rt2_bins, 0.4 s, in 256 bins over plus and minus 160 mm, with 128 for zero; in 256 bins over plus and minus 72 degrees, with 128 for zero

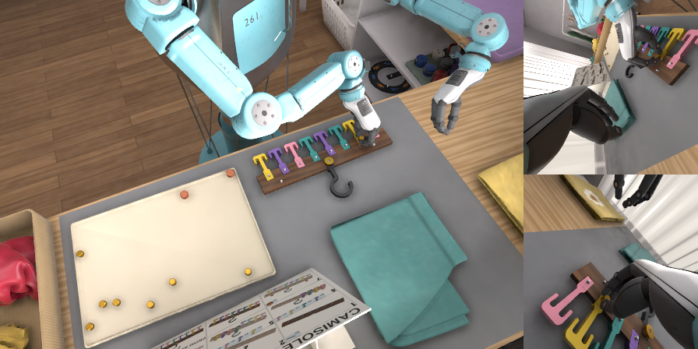R 461 30 30, 0 0 -100, 95 -30 1, 6, tips 14 36 124, 24 57 125, 6 58 125. L 634 97 147, 44 -25 -86, 34 94 -10, 10, tips 15 -34 124, 21 -59 125, 4 -59 125. Base. Camera 651 -587 880, -34 35 -87, 77 63 -5

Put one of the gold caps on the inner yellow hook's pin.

0 128 128 126 128 128 128 255 128 128 128 128 128 128 128 128 128 128 128 128 128 128 128 227 128 128 128 128 128 128 128 128 128 128 128 128
